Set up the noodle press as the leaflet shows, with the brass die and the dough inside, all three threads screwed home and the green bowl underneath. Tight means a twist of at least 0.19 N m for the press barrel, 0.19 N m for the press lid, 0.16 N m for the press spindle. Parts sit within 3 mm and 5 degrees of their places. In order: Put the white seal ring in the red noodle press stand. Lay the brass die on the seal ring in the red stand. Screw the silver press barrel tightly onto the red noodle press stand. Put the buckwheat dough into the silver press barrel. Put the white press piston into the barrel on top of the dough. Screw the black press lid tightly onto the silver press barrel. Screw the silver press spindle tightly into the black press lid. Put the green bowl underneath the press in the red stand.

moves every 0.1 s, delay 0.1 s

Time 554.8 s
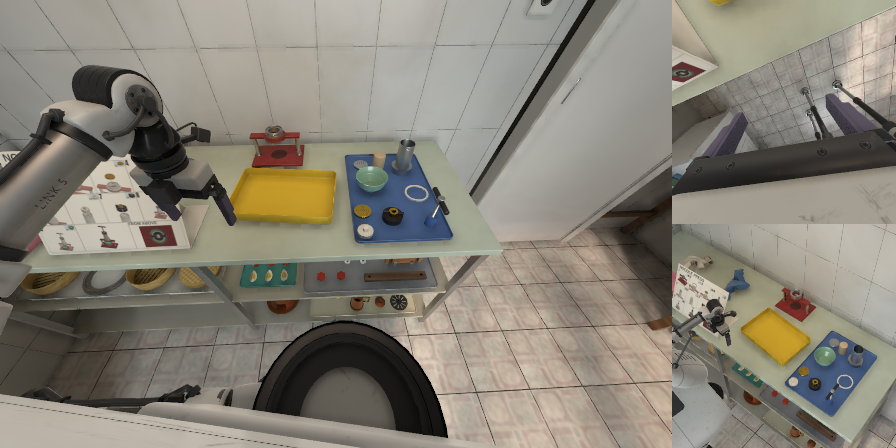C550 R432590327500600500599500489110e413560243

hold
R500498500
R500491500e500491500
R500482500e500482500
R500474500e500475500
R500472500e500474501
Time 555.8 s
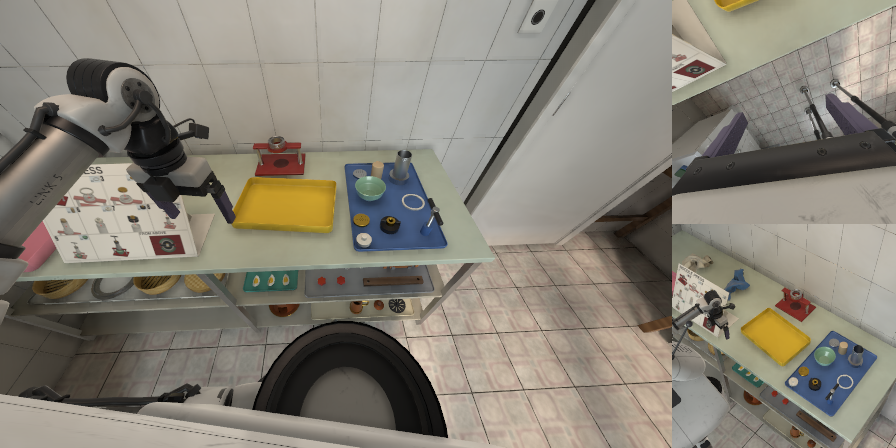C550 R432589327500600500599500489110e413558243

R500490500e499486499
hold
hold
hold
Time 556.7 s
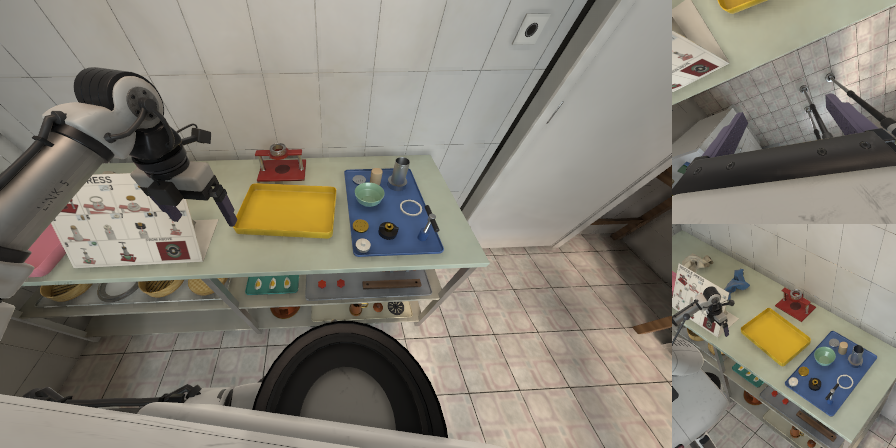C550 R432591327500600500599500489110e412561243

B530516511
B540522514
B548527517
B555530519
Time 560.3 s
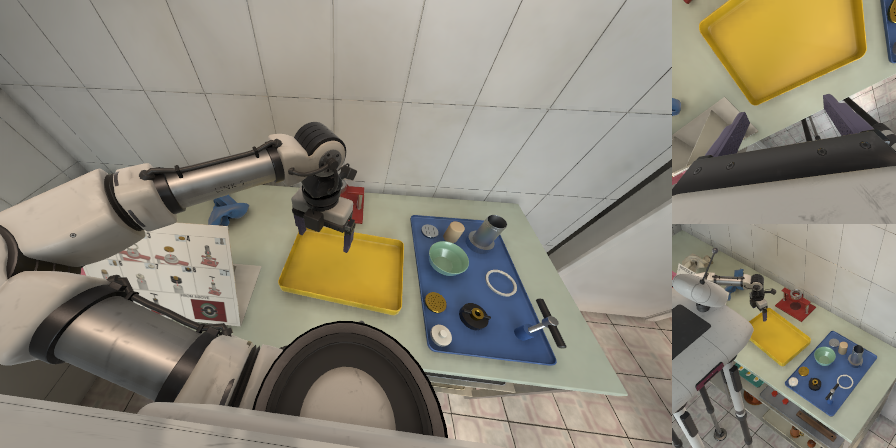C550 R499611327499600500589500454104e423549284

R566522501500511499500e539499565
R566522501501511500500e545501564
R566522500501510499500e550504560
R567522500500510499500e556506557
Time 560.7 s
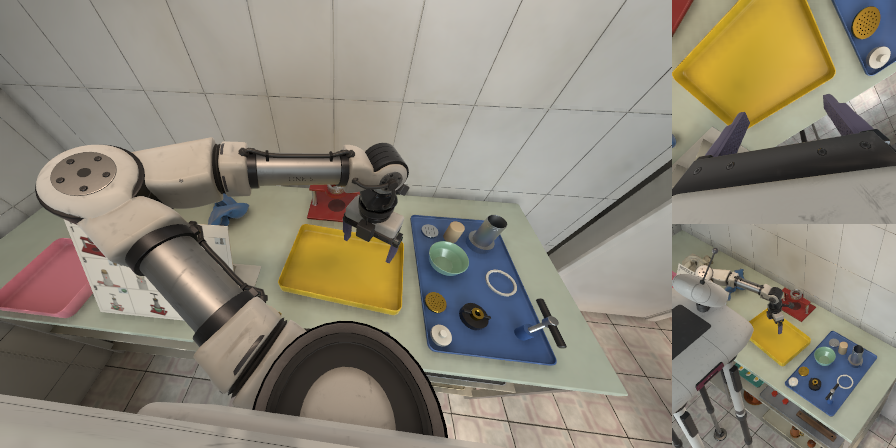C550 R526620327499600500581500441104e441549309

R567522501500510499500e561509552
R566522501500510500500e564512546
R566521501501510500500e565514539
R566521501501511499500e566515532
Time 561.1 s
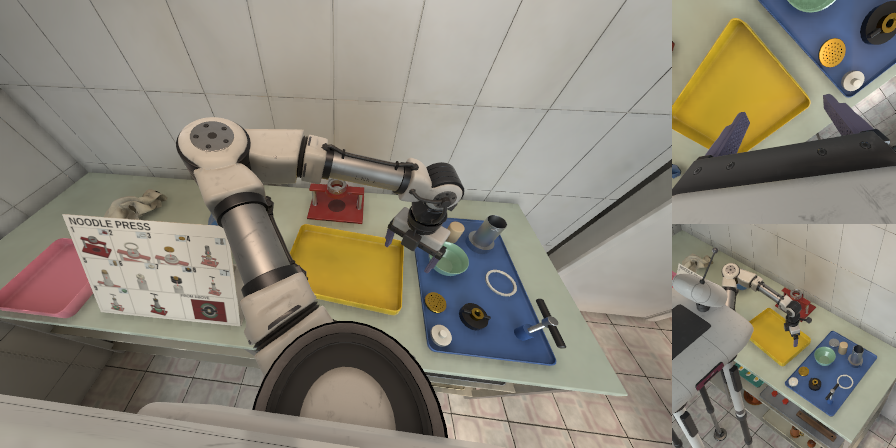C550 R552629326499600499572500431104e467553328

R566522501501511499500e566517526
R566522501500510499500e566521521
R566523501500510500500e567522515
R566523502500510500500e566521509
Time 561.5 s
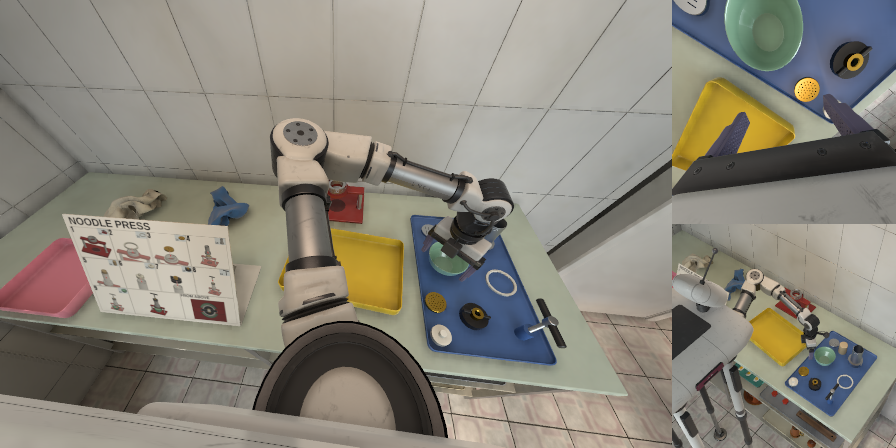C550 R578638326500600499562500421104e494561337

R566523502501510499500e566521503
R566523501501510499500e564522498
R566523501501510499500e564523493
R565523502500510499500e561525489
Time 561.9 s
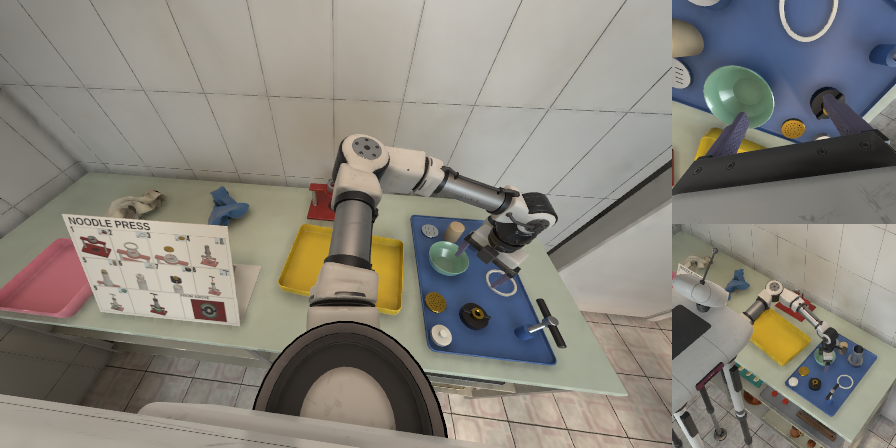C550 R604647326500600500550500413104e520569337

R561523502500510499500e557524485
R553525502501509500500e552525482
R536526502501506500500e537520485
R519525502
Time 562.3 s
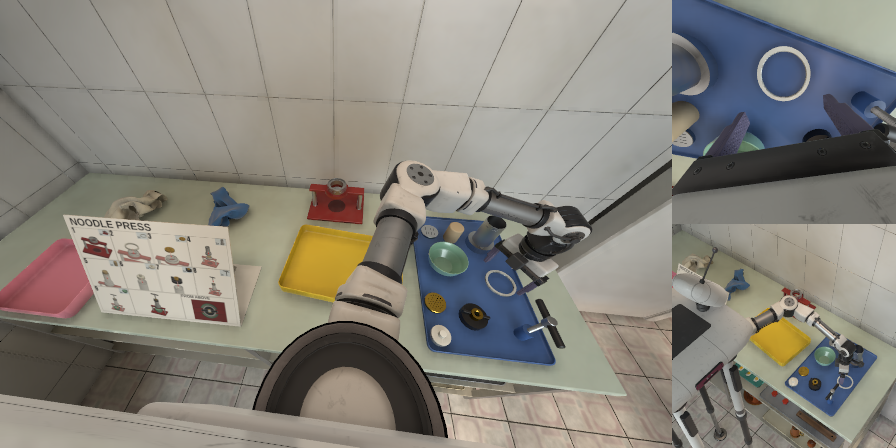C550 R627657326499600500538500408104e541579330

R506516503
hold
hold
R500500500
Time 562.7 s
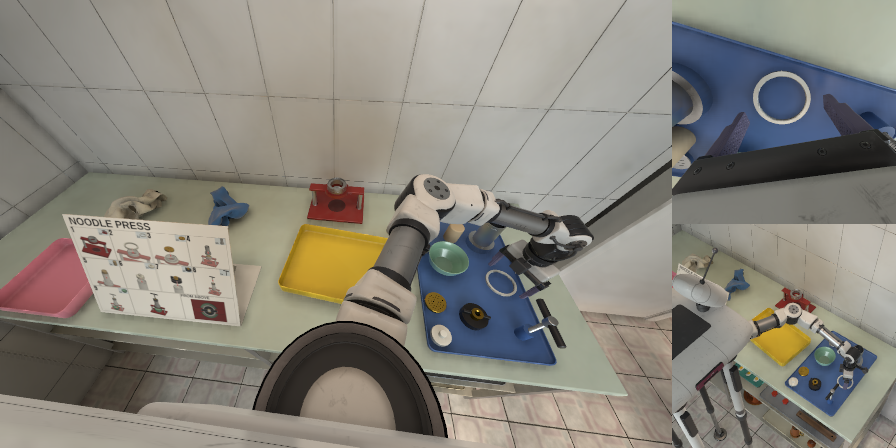C550 R630662327500600500537500407104e543581329

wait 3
R501508501
R501515502
R500519502
R500515501
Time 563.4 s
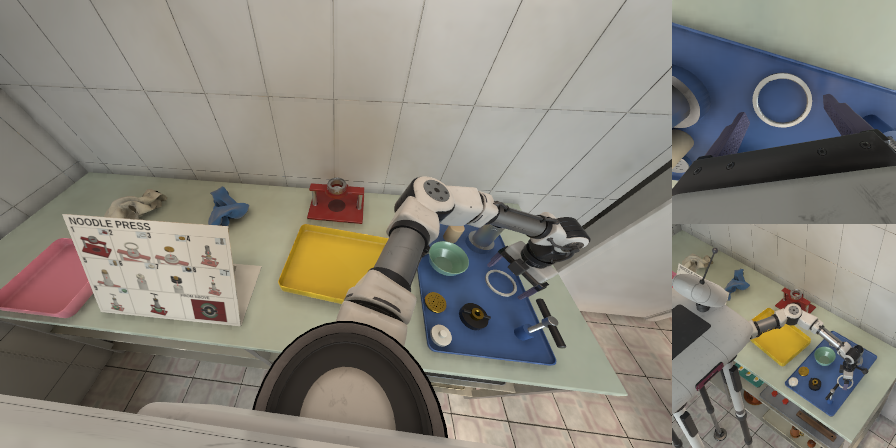C550 R630666327500600500537500407104e543584329

R500509500
hold
hold
R500500500500500500493
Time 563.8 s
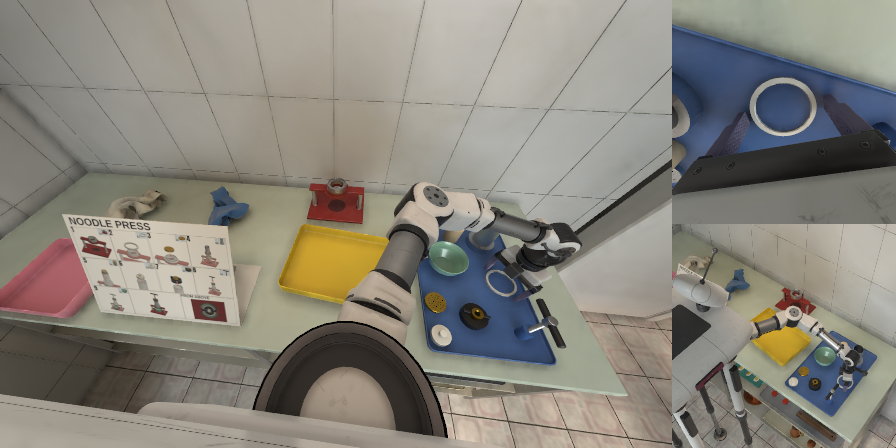C550 R630669328500600500537500407104e543586328

hold
hold
R500500500500500500493
R500500500500500500493
R500500500500500500493
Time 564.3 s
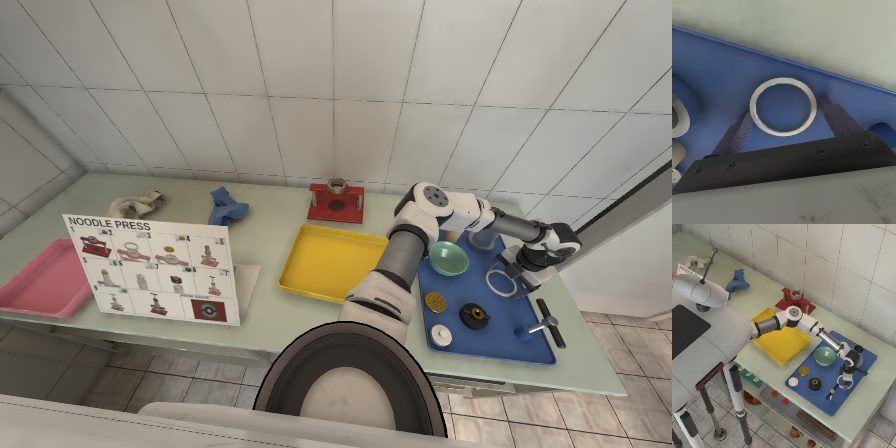C550 R630669327500600500537500407090e544586328

R500500500500500500493
R500500500500500500493
hold
R500500500500500500493
R500498500
R500487500
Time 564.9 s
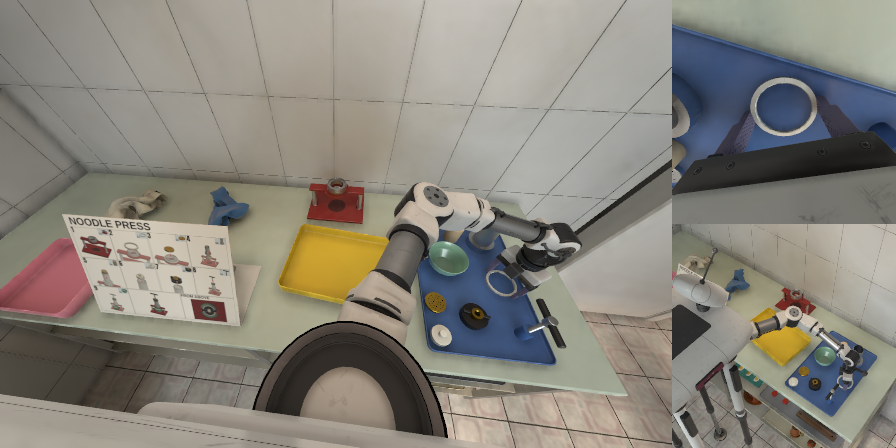C550 R630669327500600500537500407087e543586328

R500476500e498484502
R500469500e496480504
R500471500e497483502
R500481500
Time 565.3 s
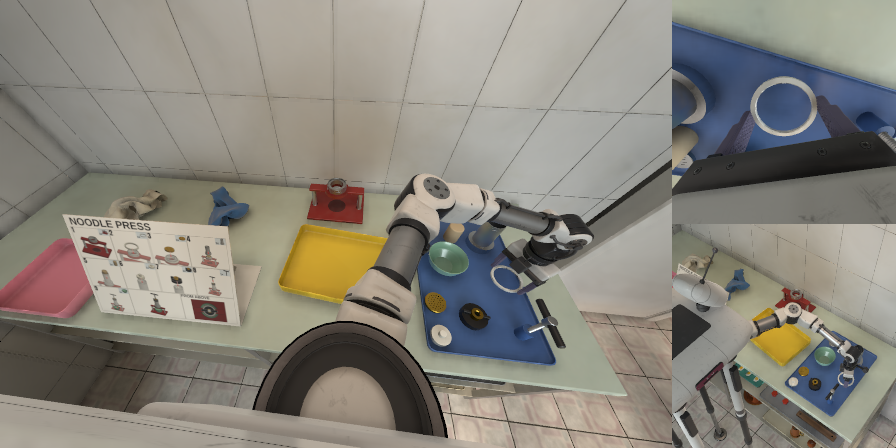C550 R630659328500600500537500407087e542580329

R500492500
hold
hold
R494493504
R486487510
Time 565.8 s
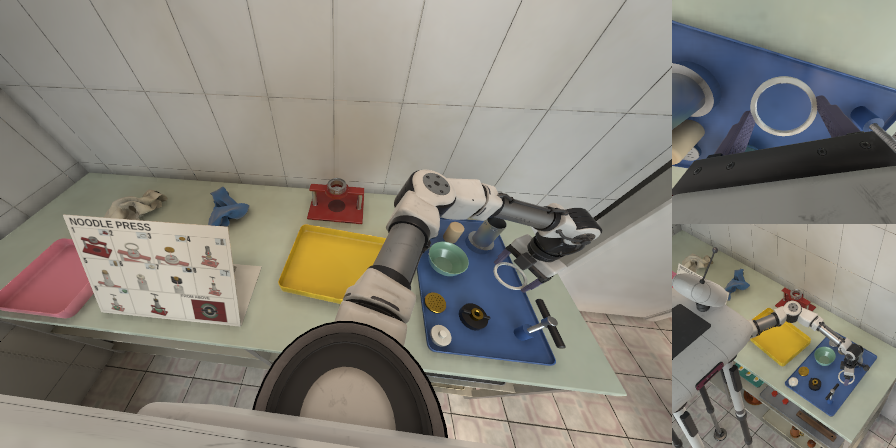C550 R630657328500600500537500407087e541578330

R470485520
R457488528e455488516
R447490535e449486516
R444491537e446488513
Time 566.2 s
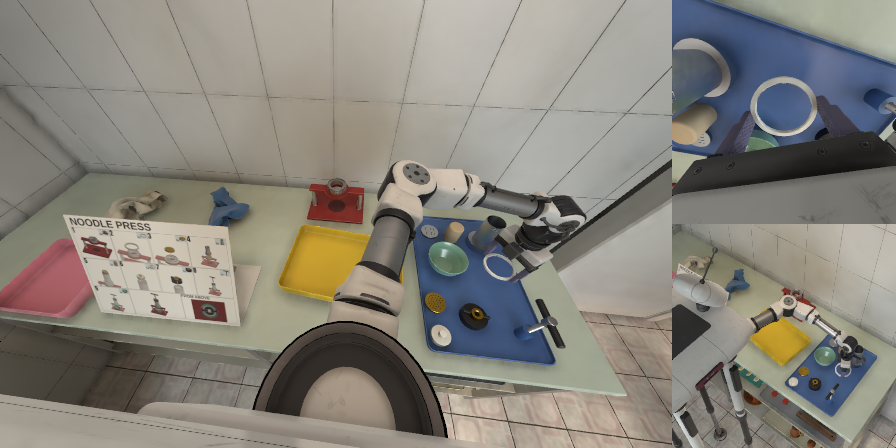C550 R617651336500600500537500407087e526573336

R443490537e446491510
R443490537e445490506
R443489537e448492503
R442489537e450492500
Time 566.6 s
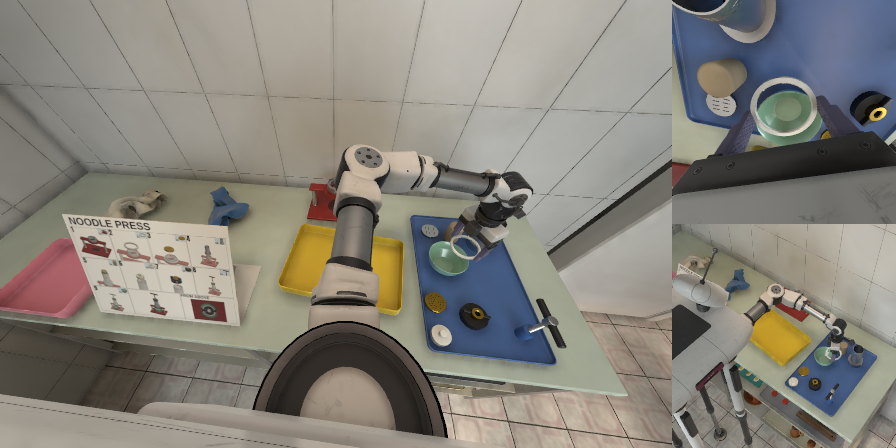C550 R594647351500600500537500407087e504569339

R442489537e451493497
R443489537e455494495
R443490537e458495493
R444491538500500500500e462495492
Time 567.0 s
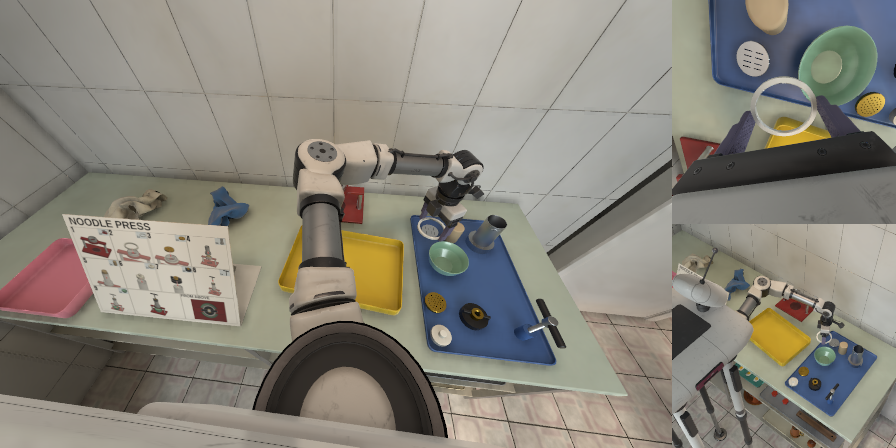C550 R571642366500600500537500407087e485567337

R443491537e464497491
R443490537e467497490
R443489537e471497490
R443489537e476496491
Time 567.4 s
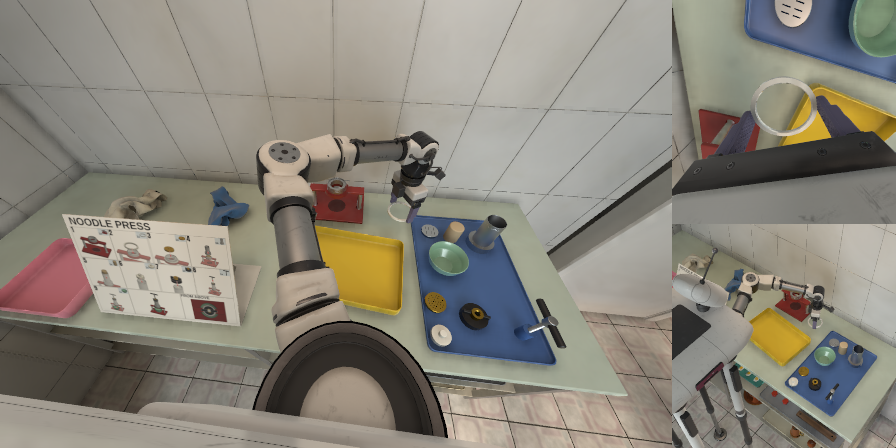C550 R548638382500600500537499407087e471566333

R442490537e479499492
R442490538e482500492
R442490538e487503495
R443490537e491502496
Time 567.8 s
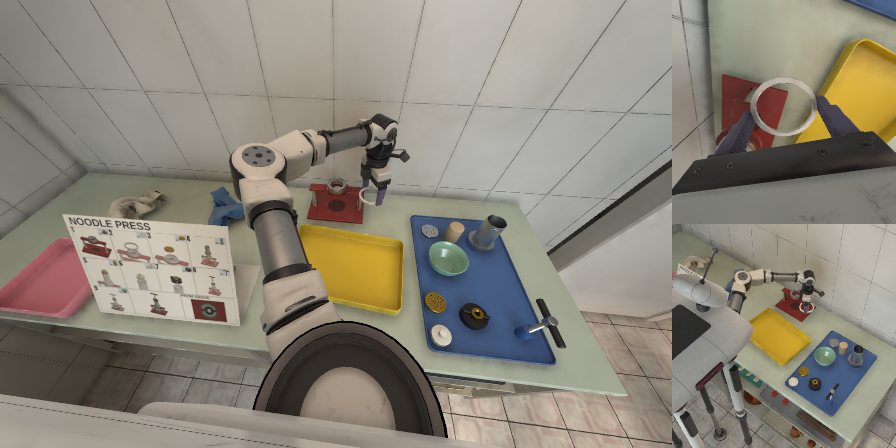C550 R525634397501600499537499407087e464566330

R445492535e495503498
R450495532e500503500
R465506522
R482516512
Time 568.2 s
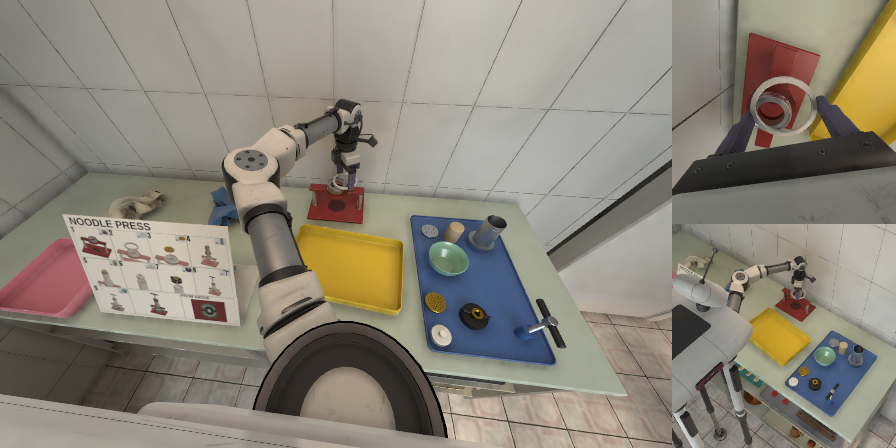C550 R504631410501600499537499407087e463568330

R495515505
R499506502
hold
hold
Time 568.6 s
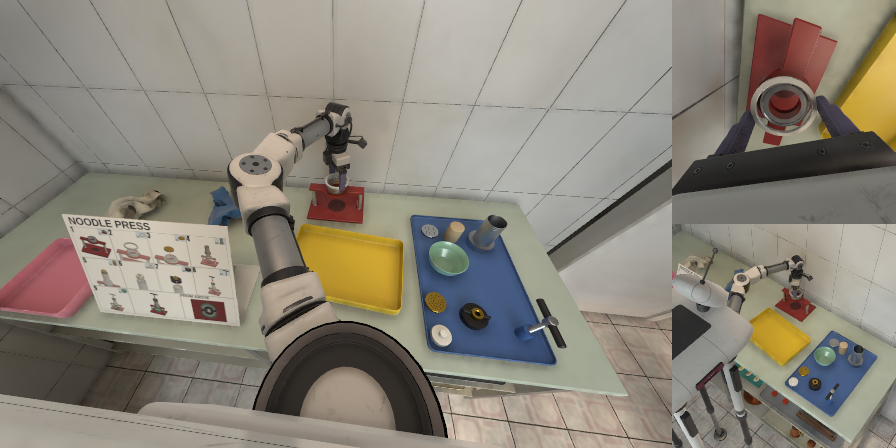C550 R501636412500600500537500407087e463570330

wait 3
R500502500
R500505499
R500507499
R500507500
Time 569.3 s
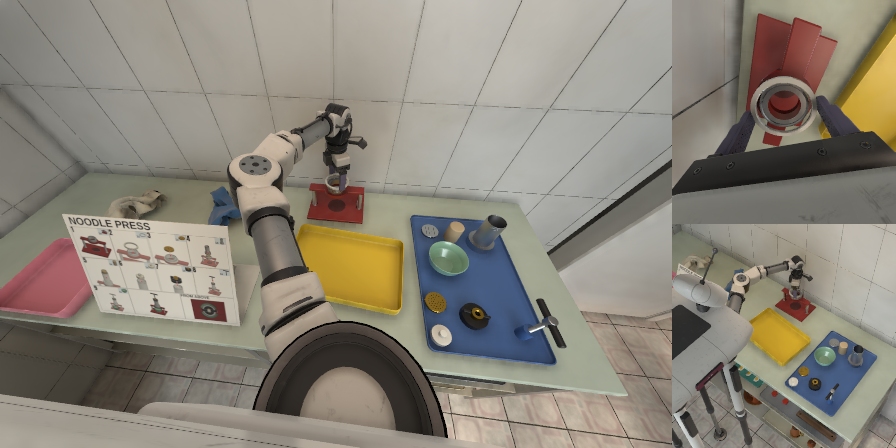C550 R501637412500600500537500407087e463571330

R499508500
R500510500
R500511499
R500509500
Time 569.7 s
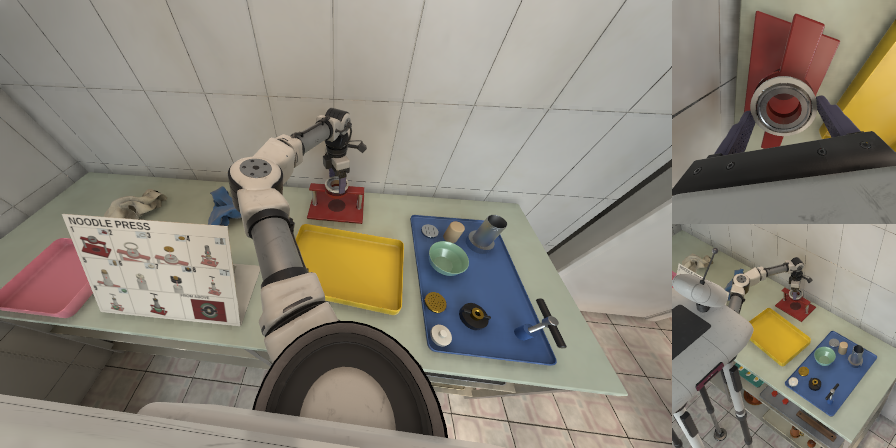C550 R501641412500600500537500407087e463573330

R500506500
R500503500500500500516
R500502500
hold
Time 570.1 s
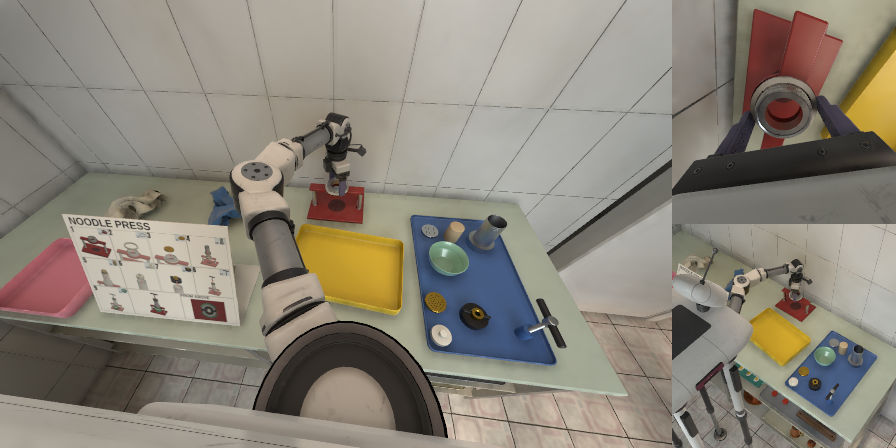C550 R501643412500600500537500407087e463574331

hold
hold
hold
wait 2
R500489499
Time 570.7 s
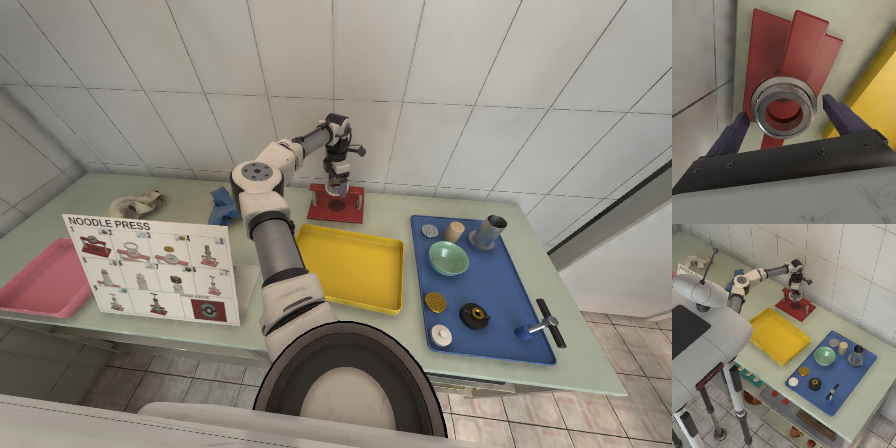C550 R501643412500600500537500407103e463574331

R502479497500501500500e498487498
R509469488500502500500e493479494
R518470476500504500493e488477491
R528483463500505500500e484482489
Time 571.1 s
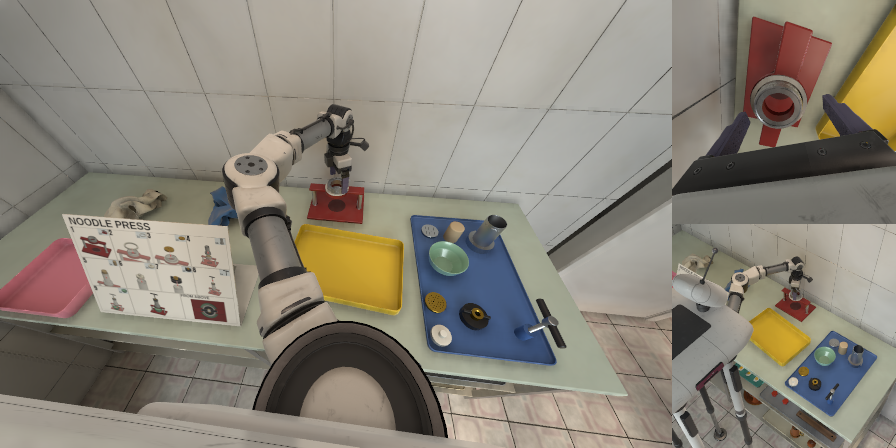C550 R504633407500600500535500406103e460567328

R534500454500507500500e484491490
R537512449499508500500e486497491
R538515449499508500500e491498494
R538516449499507500493e495500497
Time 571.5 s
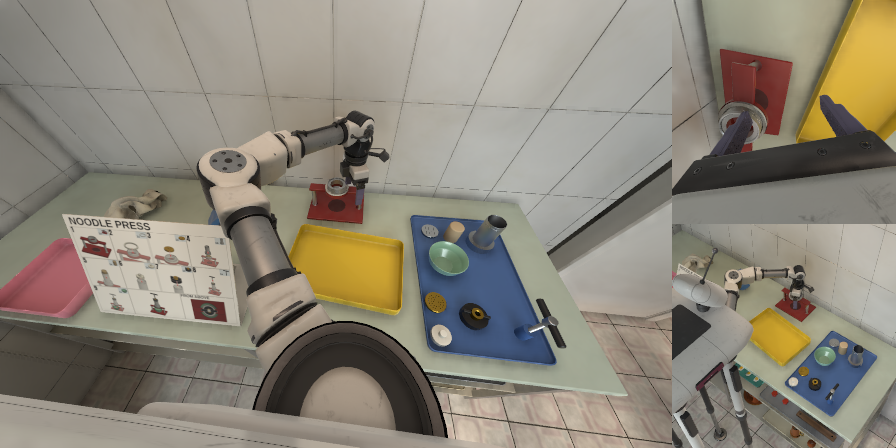C550 R518635388499600500525500403096e455564325

R538517449499507499500e498501499
R537517448499508499493
R537517448500508500500
R538516448500508500497e511503507
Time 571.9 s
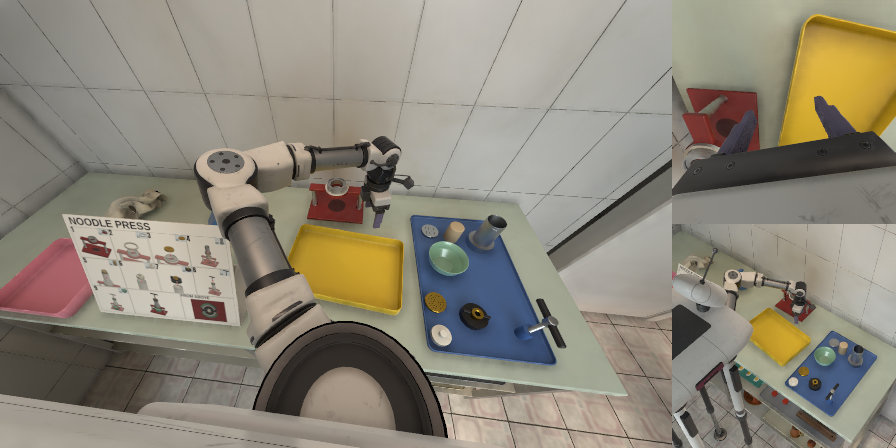C550 R533642367500600500515500401082e455565325

R538516449499508500500e514503509
R538516449499508499500e519504511
R538516448499507499500
R538515447500508500500
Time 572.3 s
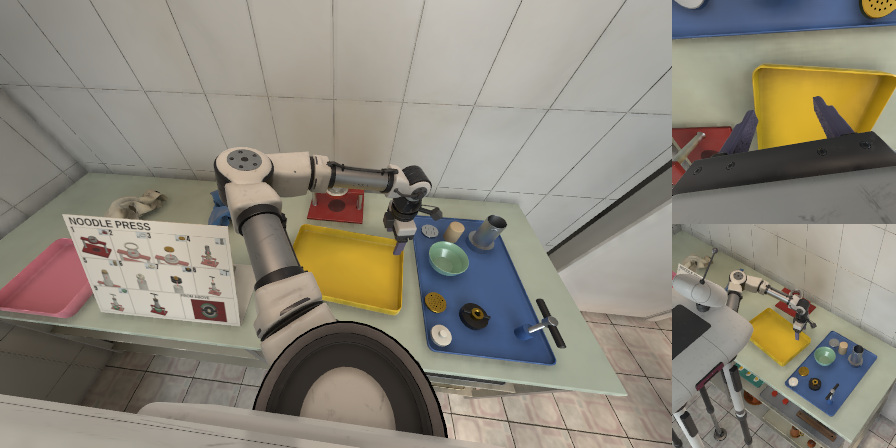C550 R549648346500600500504500400079e462567329

R537514448500508500500
R537515449500508500500e537509515
R536515450499507500500e542508514
R535514452499507500500e544509513
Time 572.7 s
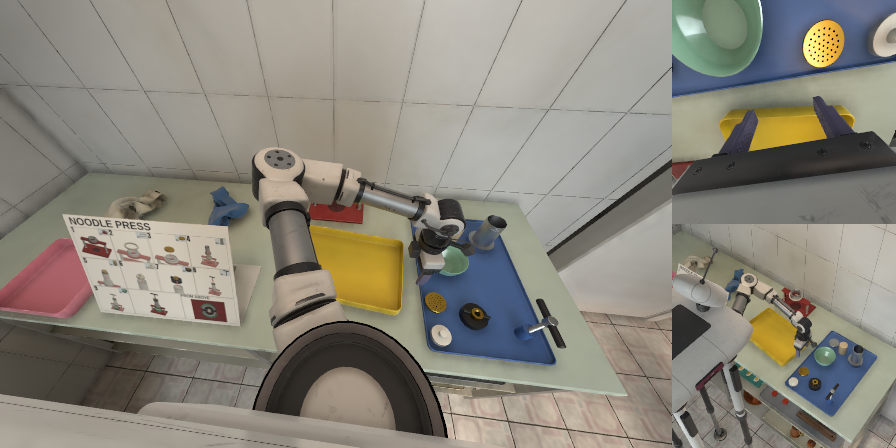C550 R563654326500600500493500400079e477570335

R532513457500507499500e542512510
R524515468500505499500e534513506
R515517481
R506511493499501500500
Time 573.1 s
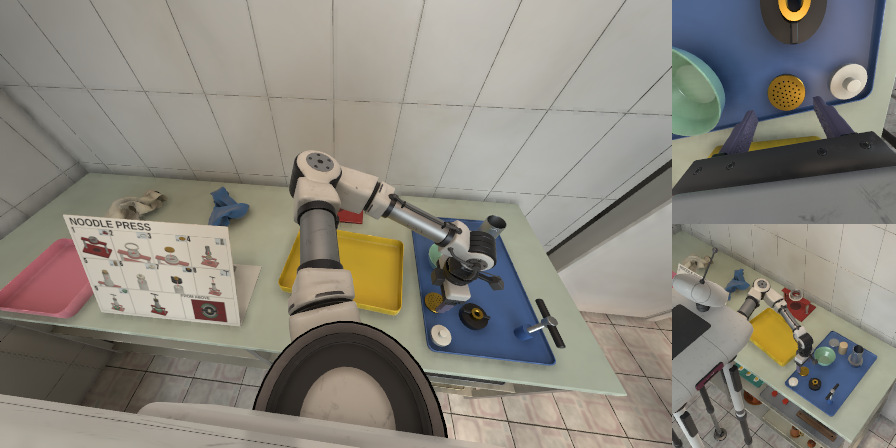C550 R573659312500600500486500401079e491574338

R502503498
hold
hold
hold
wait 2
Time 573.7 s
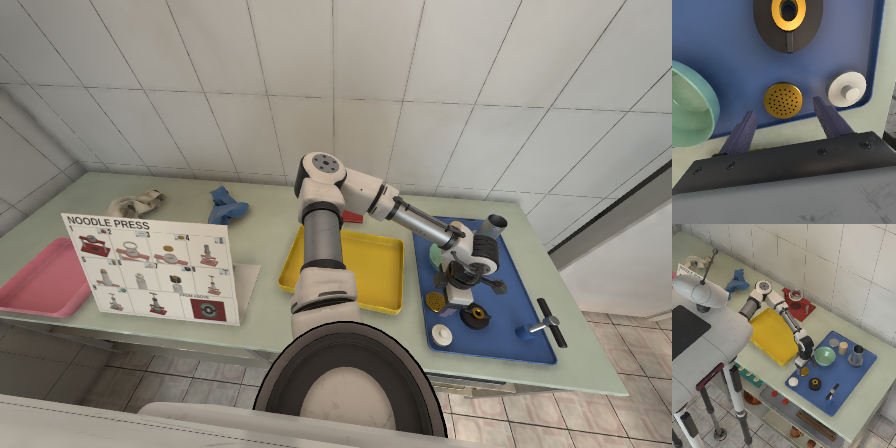C550 R574660312500600499486499401079e491575339

R500508501
R500516501
R500519500
R500516500
R500510500
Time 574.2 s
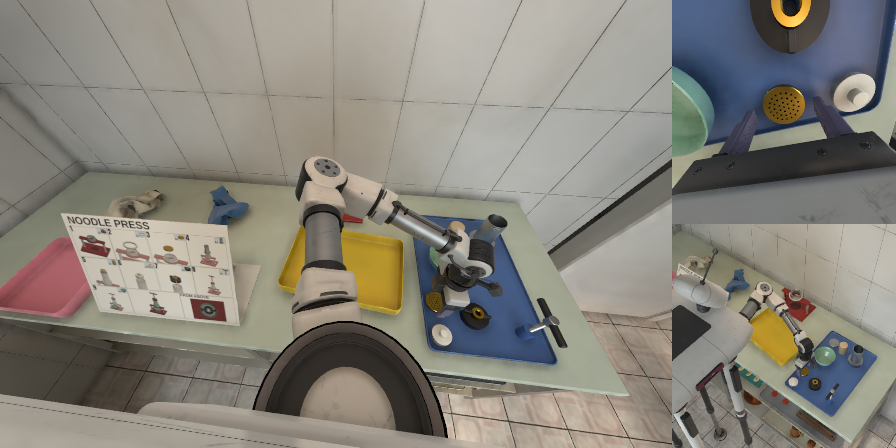C550 R574666312500600499486499401079e492579339

hold
hold
R500499500500500500493
hold
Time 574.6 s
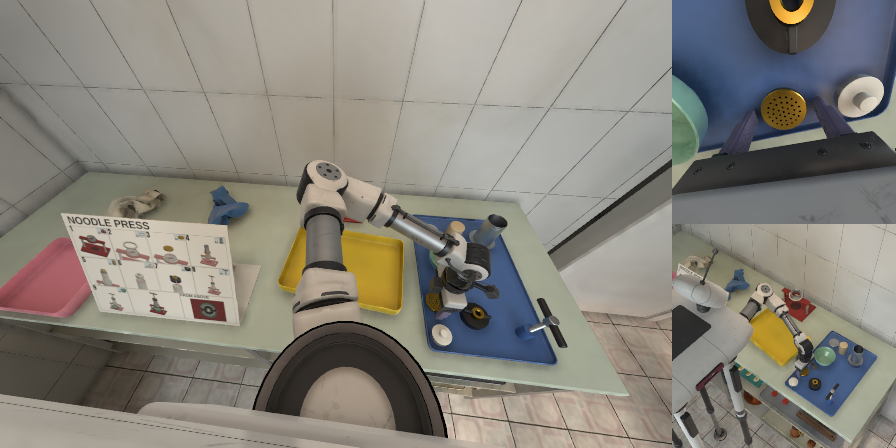C550 R574668312500600499486499401079e492580339

R500500500
R500500500500500500493
hold
R500500500500500500493
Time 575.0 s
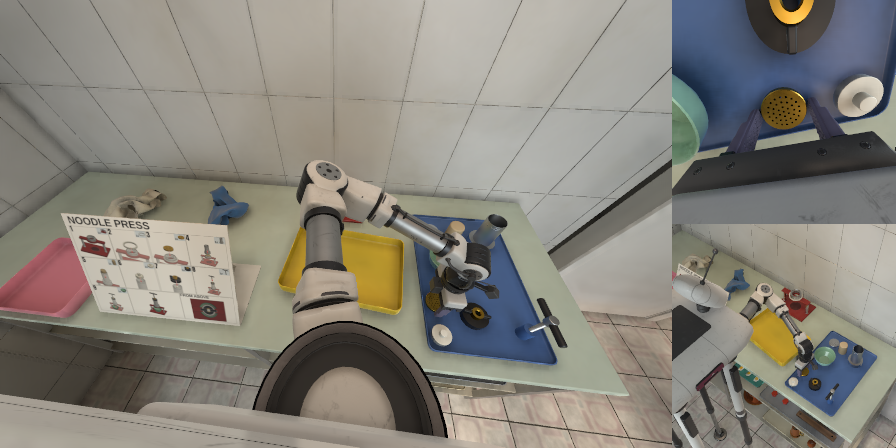C550 R574668312500600499486499401065e492580339

hold
R500500500500500500493
hold
R500500500500500500493
R500498500
R500488500e498489500
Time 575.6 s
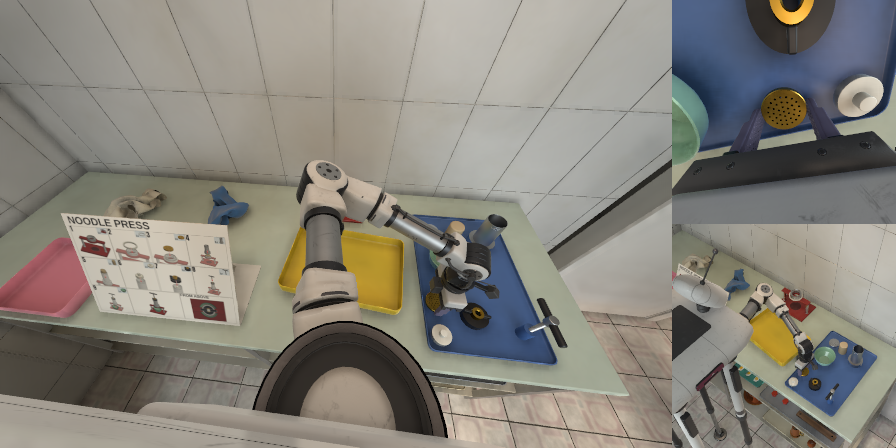C550 R574668312500600499486499401059e492580339

R499477500
R500469500
R500470500
R501480501
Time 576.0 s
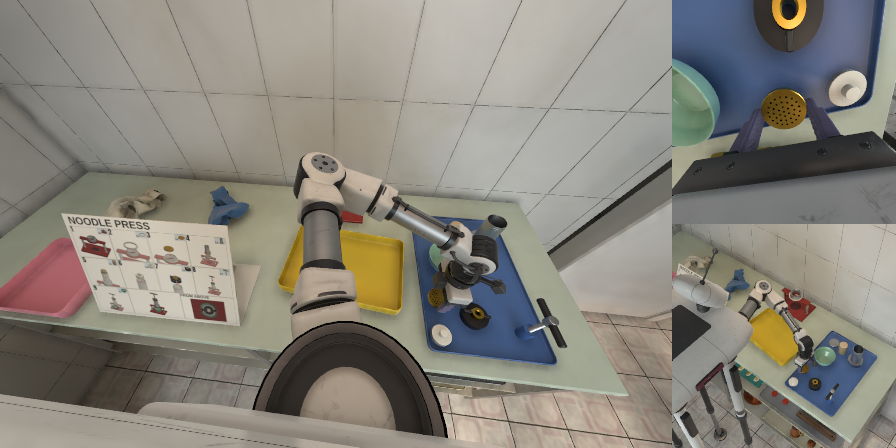C550 R574658312500600500486500401059e491574338

hold
hold
hold
hold
R494497508
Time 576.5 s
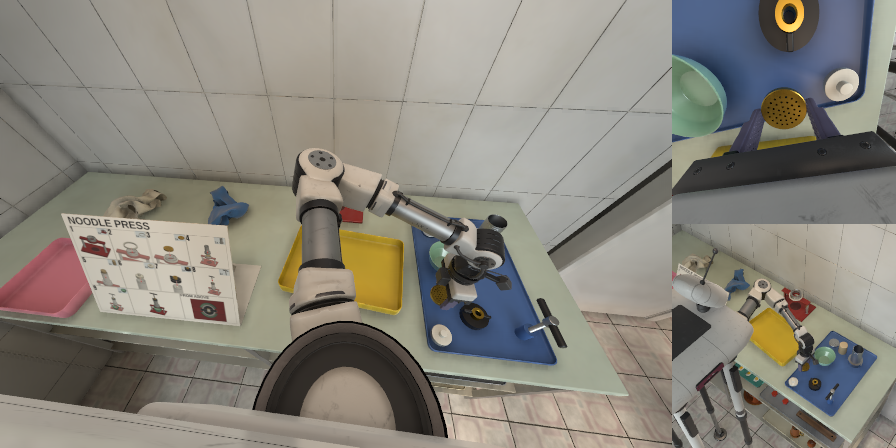C550 R574656312500600499486499401059e490573338

R487495518
R477491532e468489494
R470488541e462487491
R465486549e457485487
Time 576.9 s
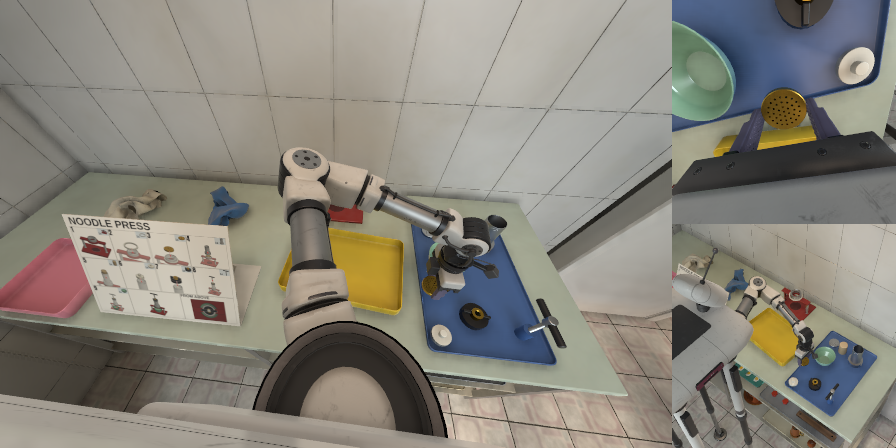C550 R566654323500600499486499401059e479571336

R462486551
R461485553
R461484553
R462485552e474493487
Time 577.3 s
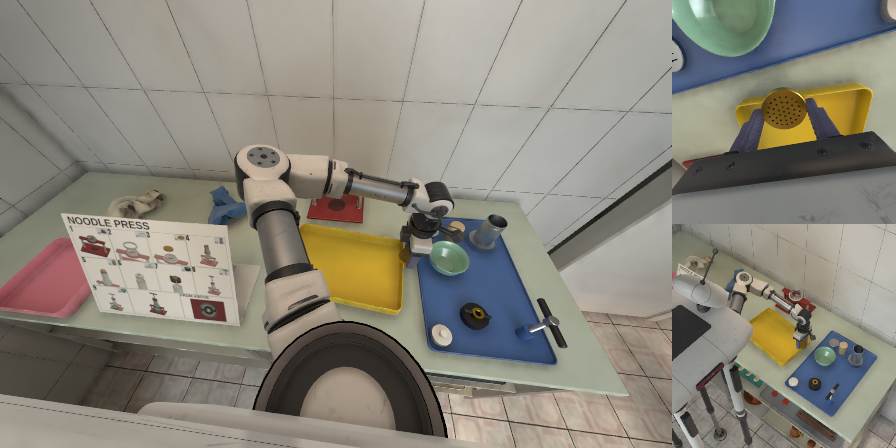C550 R551647344500600499486499401059e464567330

R462485552e478492488
R461485553e481494489
R460485554e485498491
R460485554e489498493
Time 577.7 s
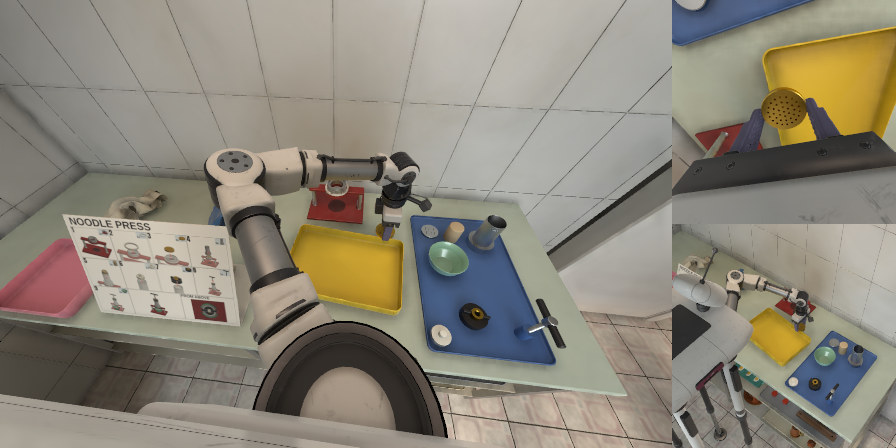C550 R535642366500600499486499401059e456565326

R460485554e494499496
R460486553e498501499
R461485553e503501502
R462485553e508500505
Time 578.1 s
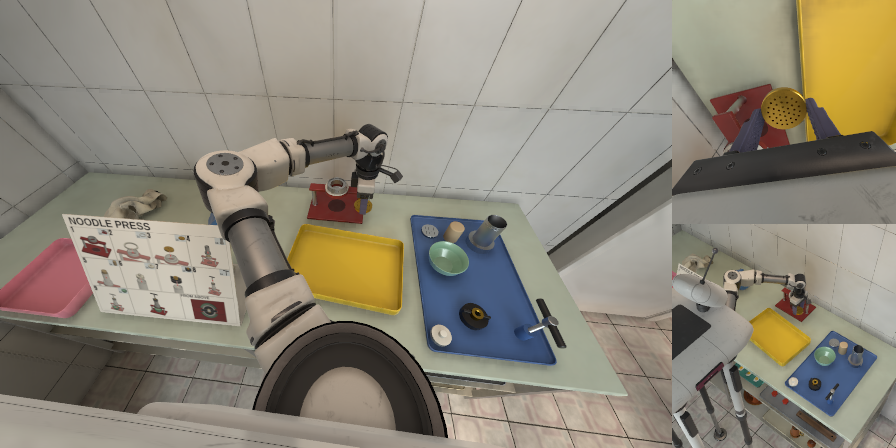C550 R519636387500600499486499401059e455566325

R462485553e512501507
R463488551e516505510
R467492546e519507511
R478504532e516509509
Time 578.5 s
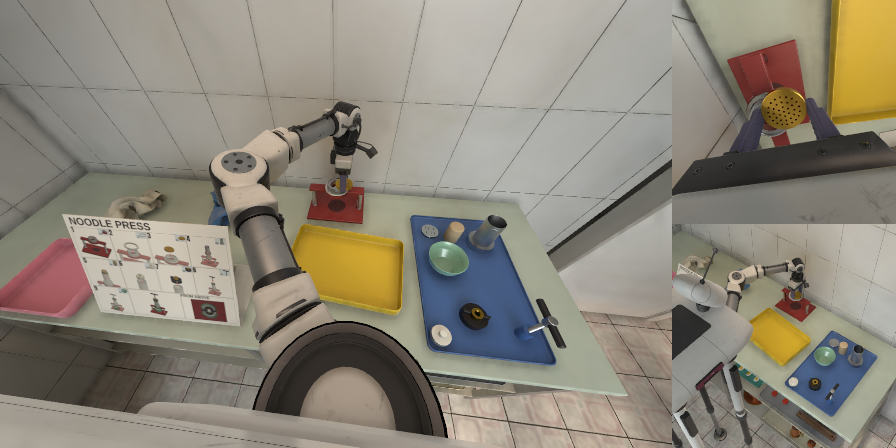C550 R504631407501600499486499401059e461567329

R488514518e511510507
R497514507
hold
hold
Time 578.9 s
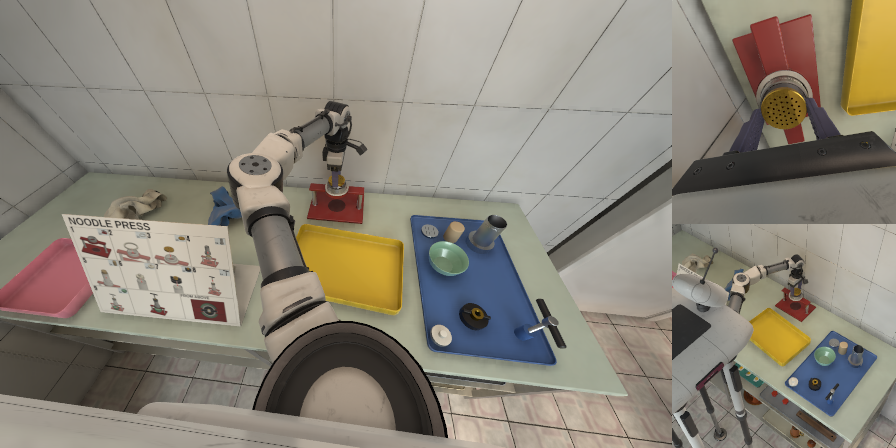C550 R501635412500600499486499401059e463570330

hold
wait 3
R500501499
R501503499
R501504499
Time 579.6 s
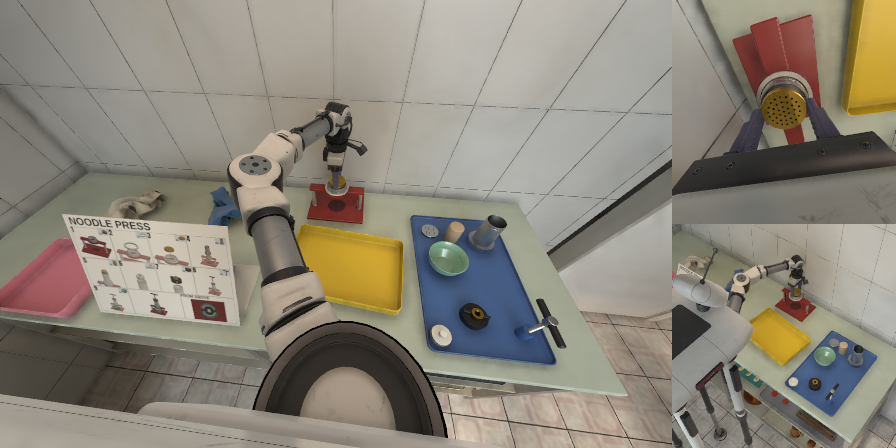C550 R501636412500600499486499401059e463571330

R501504499
R500504500
R499504500500500500517
hold
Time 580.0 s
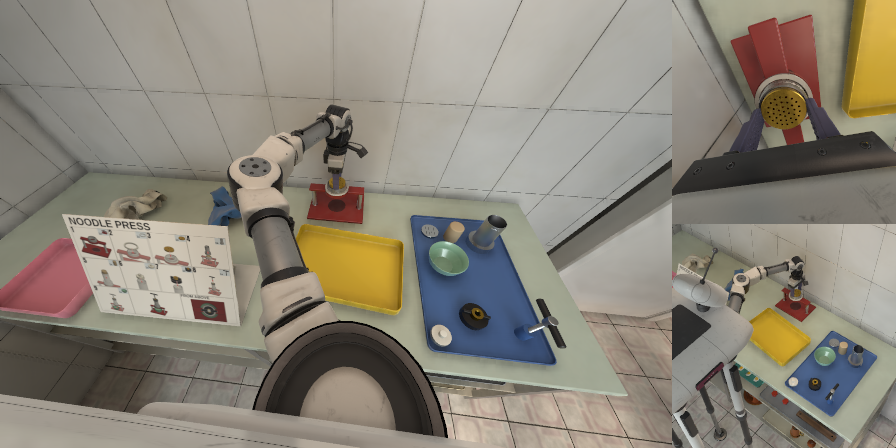C550 R501638412500600499486499401059e463572330

hold
hold
hold
hold
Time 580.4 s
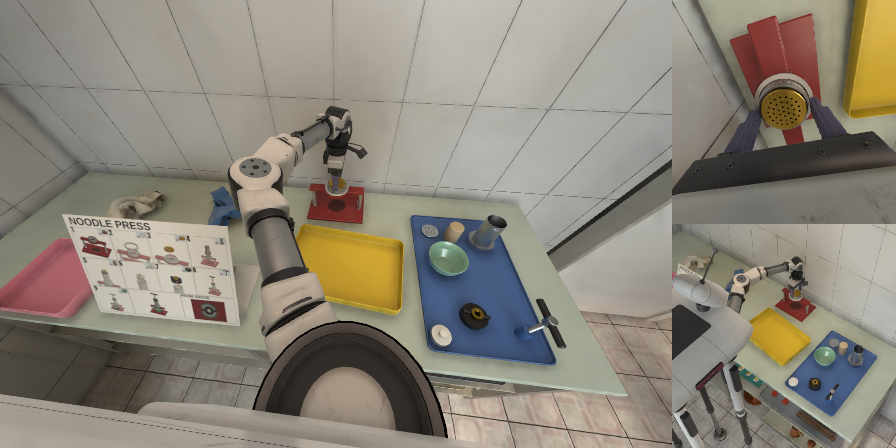C550 R501638412500600499486499401076e463572330

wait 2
R503490499500499500500
R509482497500496500500
R525482491501489500500
R542489484500481500504e508489502
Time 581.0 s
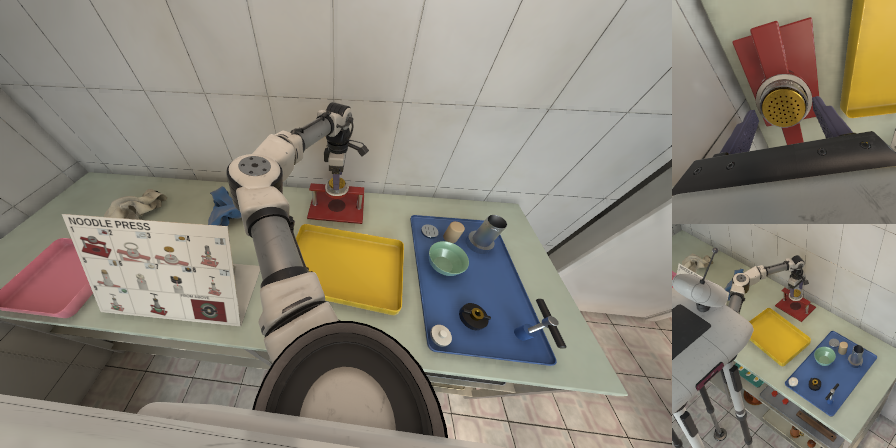C550 R503633411500600500489500401076e463569330

R556495479500475500500e514490505
R561498478500472500500e520489507
R563499478500471500500e524492508
R563499477499471500500e528495509
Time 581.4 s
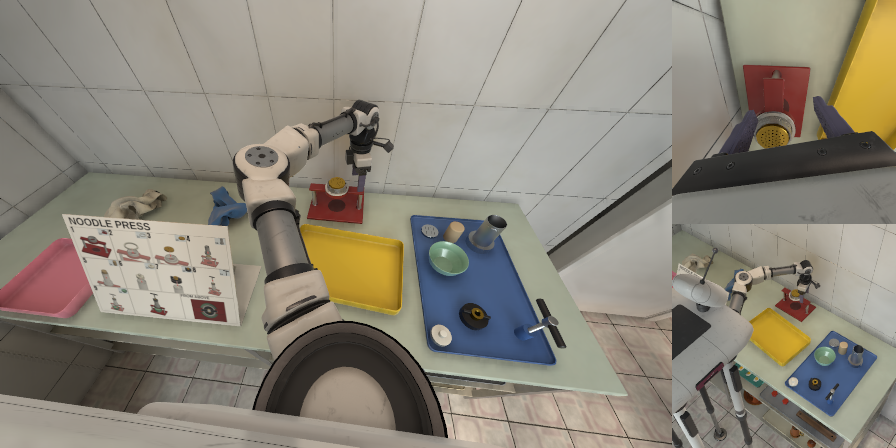C550 R526632403500600500524500403080e471565333

R563499477500471500500e531494509
R562499477500471500500e532496508
R563499476500471499500e536495508
R563499476500471499500e539496507
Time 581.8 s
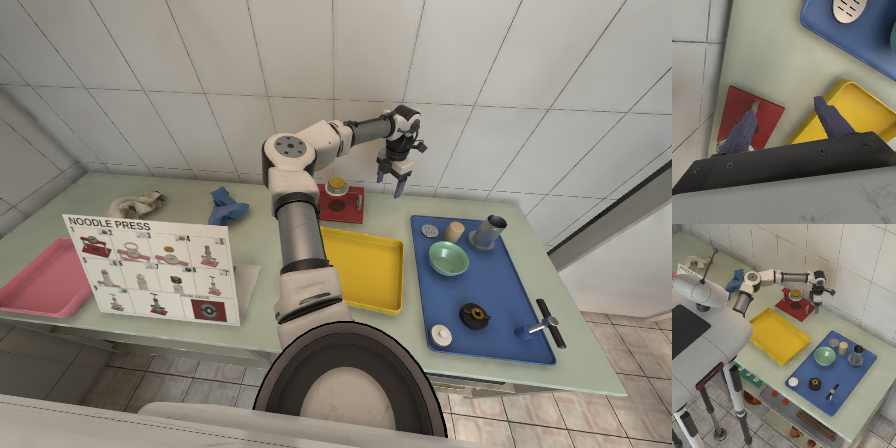C550 R551631394499600500560500420080e484563336

R563499477500471500500e542496505
R562499477500470500500e544499504
R562499477500470500500e546498501
R562500477500471499500e547499499
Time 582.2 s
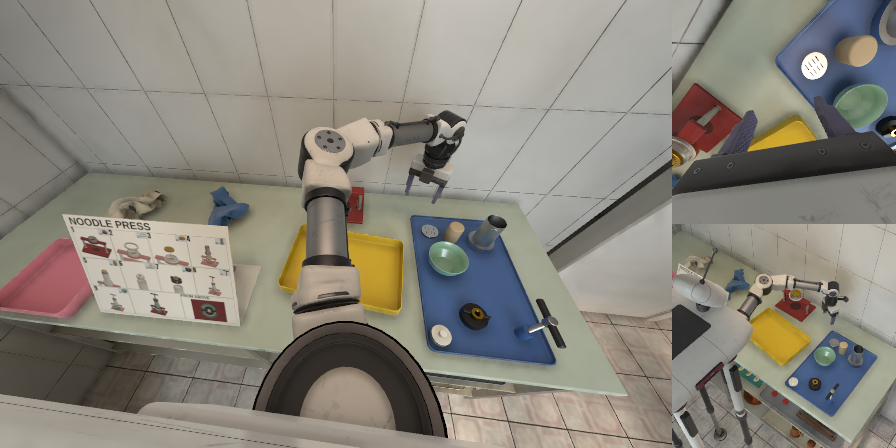C550 R576631384500600500587500451080e502562338

R563499478500471499500e550500496
R563499478500471500500e553504493
R563499477500471500500e556505490
R563499477500471500500e557506485
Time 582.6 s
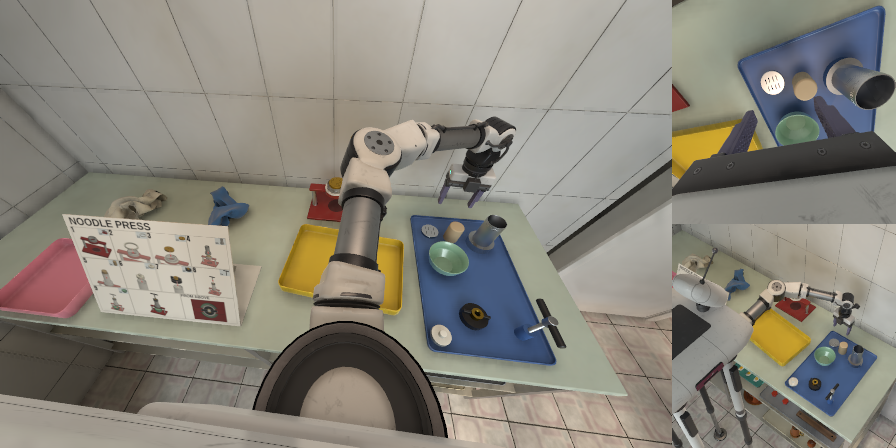C550 R601630375500600500599500489080e523563335

R560499478500473499500e555506482
R554500480501476500500
R539505486501482500500
R524510491500489500500
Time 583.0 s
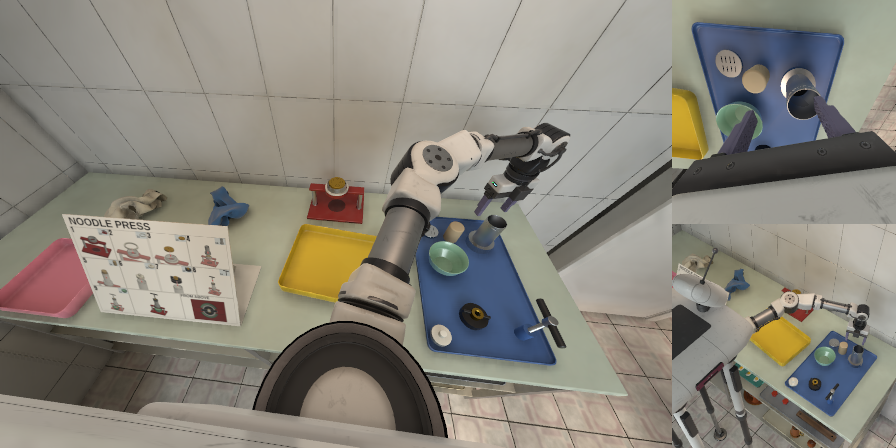C550 R624630366499600500597501526080e544566327

R510509498500495499500
hold
hold
hold
